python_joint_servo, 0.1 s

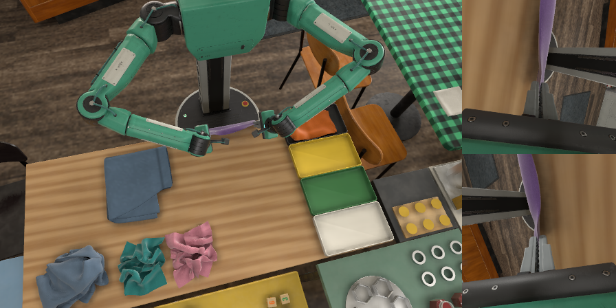R joints 82 44 -103 108 -63 77 -29, 419 -144 104, -55 26 -80, 82 0 -57, 3. L joints 96 31 -120 107 -51 62 -31, 417 74 107, -55 -26 -80, -83 1 56, 3. Torso joints 658. Base. Camera 1034 -239 1293, -39 13 -91, 25 97 3
right.servo_j([1.439, 0.769, -1.798, 1.887, -1.099, 1.342, -0.503])
right.gripper.move(0.003)
left.servo_j([1.679, 0.537, -2.098, 1.860, -0.884, 1.086, -0.538])
left.gripper.move(0.003)
torso.move(0.658)
base.move(0.000, 0.000, 0.000)

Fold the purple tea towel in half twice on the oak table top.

right.servo_j([1.431, 0.745, -1.789, 1.814, -1.090, 1.368, -0.547])
left.servo_j([1.662, 0.516, -2.092, 1.781, -0.862, 1.123, -0.585])
torso.move(0.655)
